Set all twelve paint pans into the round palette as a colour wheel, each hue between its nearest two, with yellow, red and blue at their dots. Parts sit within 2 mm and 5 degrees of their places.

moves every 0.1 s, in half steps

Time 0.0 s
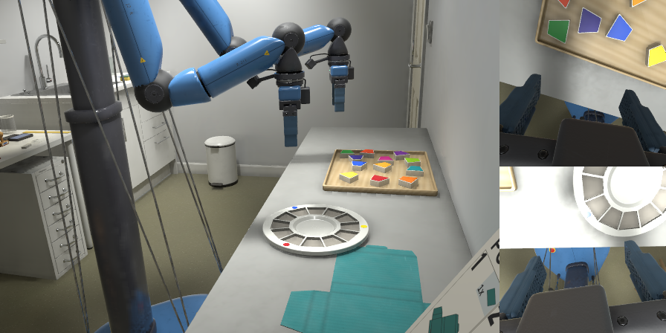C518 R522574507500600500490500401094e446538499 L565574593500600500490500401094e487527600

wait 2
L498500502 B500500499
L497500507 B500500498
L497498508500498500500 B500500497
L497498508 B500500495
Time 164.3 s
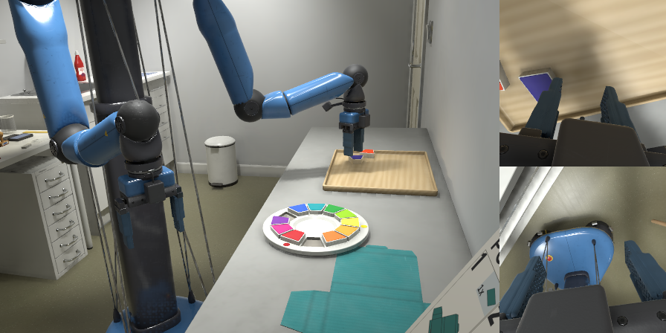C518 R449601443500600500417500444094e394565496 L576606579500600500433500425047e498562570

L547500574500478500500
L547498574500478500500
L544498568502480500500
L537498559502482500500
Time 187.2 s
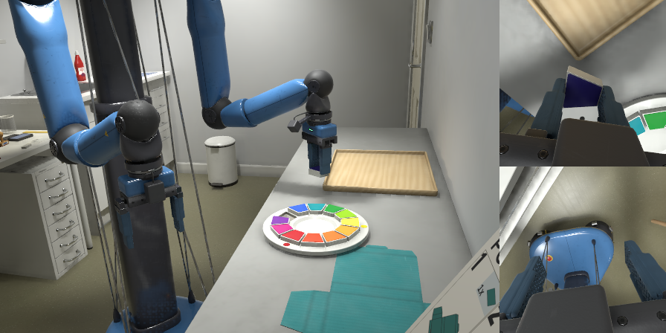C518 R449601443500600500417500444094e394565496 L541603529500600501546501411040e473566566

L455500424498478500500
L454498422498478500500
L454498420498478500500
L454500420498478500500
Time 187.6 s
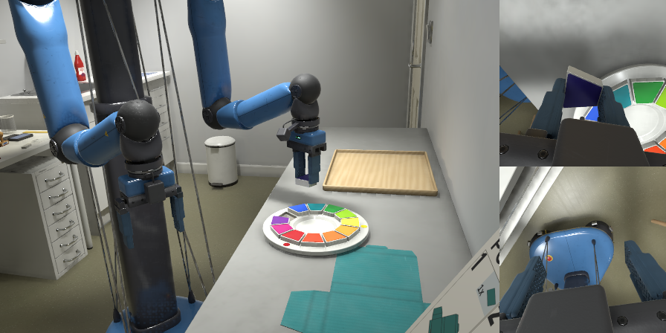C518 R449601443500600500417500444094e394565496 L530603513501600501561500421040e474566565

L455502424498480502500
L457502427500480502500
L462502435500482500500
L468504444498486500500
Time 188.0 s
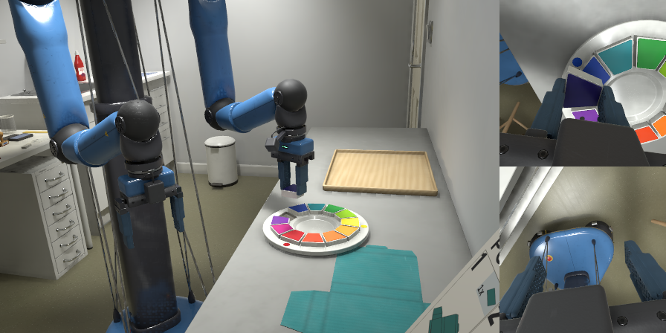C518 R449601443500600500417500444094e394565496 L520604497500600501572501431040e477566561

L476510459498488500500
L484514470498492500500
L491520483
L497522492500498500500
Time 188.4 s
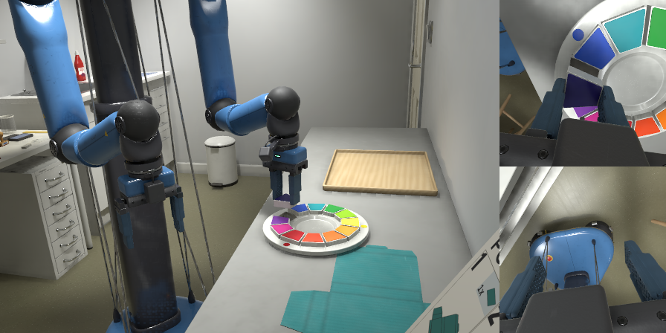C518 R449601443500600500417500444094e394565496 L516607490500600500576500435040e477566558

L500520498
L500516498
L500510500
L498504500
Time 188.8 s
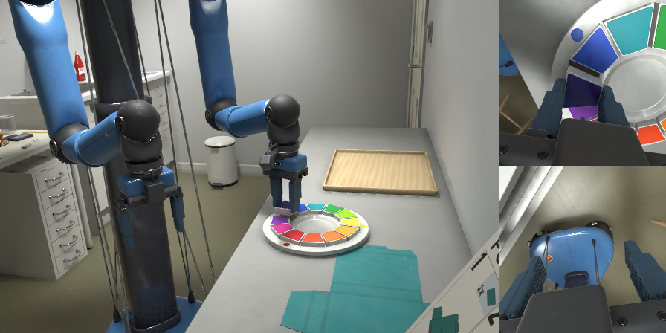C518 R449601443500600500417500444094e394565496 L516611490500600501577500436040e477566558

hold
L500500500
hold
hold
L500504500
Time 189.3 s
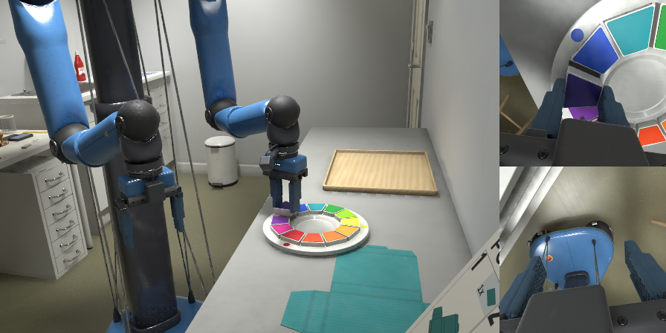C518 R449601443500600500417500444094e394565496 L516611490500600501576500436040e477566558

L500508502
L500508502
L500506502
L500506502
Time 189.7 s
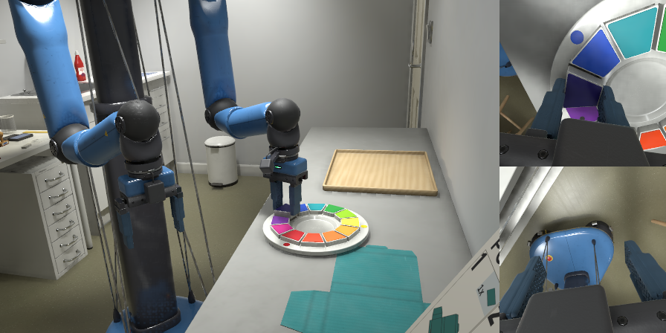C518 R449601443500600500417500444094e394565496 L516613490500600501576500436040e477566559

L500506502
hold
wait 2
L500500498
L498502498
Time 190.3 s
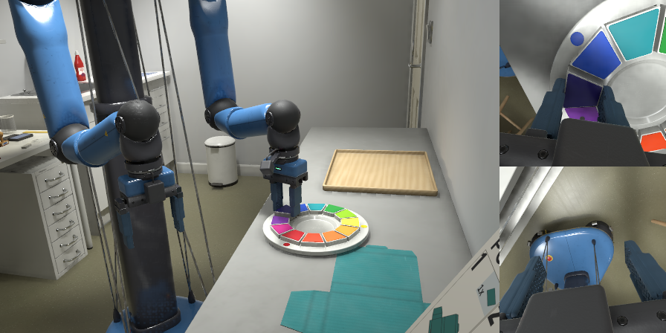C518 R449601443500600500417500444094e394565496 L516614490500600501576500436040e477566559

hold
L500502500
L500504500
L500504502
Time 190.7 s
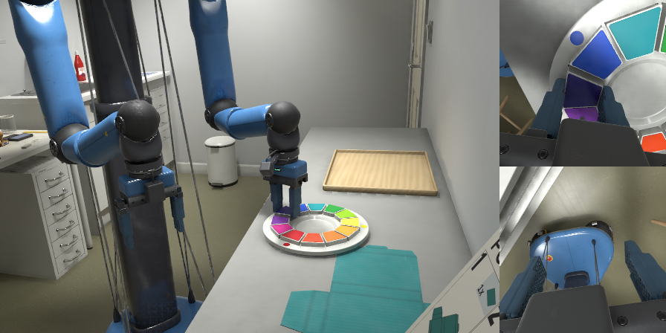C518 R449601443500600500417500444094e394565496 L516614490500600501576500436040e477566559

L500504502
L500504502
L500504500
L502504500
